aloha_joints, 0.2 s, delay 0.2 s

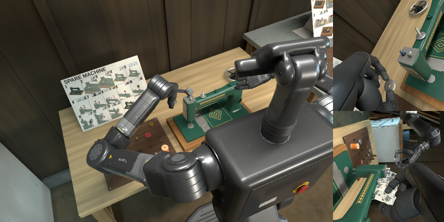R joints 8 62 -7 122 -74 53 85, 399 -213 281, 66 32 -68, -27 95 18, 10, tips 15 29 124, 15 64 125, 6 43 75, -10 40 66, -22 39 59. L joints 56 37 -54 117 51 -79 31, 451 81 261, 3 -1 -100, -82 57 -3, 10, tips 16 -28 108, 18 -63 108, 6 -45 64, -10 -42 57, -22 -42 52. Torso joints 373. Base. Camera -245 318 1036, 64 -18 -75, -36 -93 -8
[0.982, 0.650, -0.950, 2.041, 0.884, -1.387, 0.532, 0.11, 0.016, -0.028, 0.108, 0.018, -0.063, 0.108, 0.006, -0.045, 0.064, -0.010, -0.042, 0.057, -0.022, -0.042, 0.052, 0.133, 1.088, -0.118, 2.123, -1.285, 0.921, 1.487, 0.10, 0.015, 0.029, 0.124, 0.015, 0.064, 0.125, 0.006, 0.043, 0.075, -0.010, 0.040, 0.066, -0.022, 0.039, 0.059, 0.373, 0.000, 0.000, 0.000]

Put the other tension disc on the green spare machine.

[1.085, 0.386, -1.032, 1.911, 0.796, -1.482, 0.638, 0.00, 0.015, -0.031, 0.106, 0.019, -0.057, 0.106, 0.006, -0.045, 0.064, -0.010, -0.041, 0.058, -0.022, -0.042, 0.052, 0.133, 1.088, -0.117, 2.123, -1.284, 0.921, 1.487, 0.10, 0.015, 0.030, 0.124, 0.015, 0.065, 0.126, 0.006, 0.043, 0.075, -0.010, 0.040, 0.065, -0.022, 0.039, 0.059, 0.372, 0.000, 0.000, 0.000]
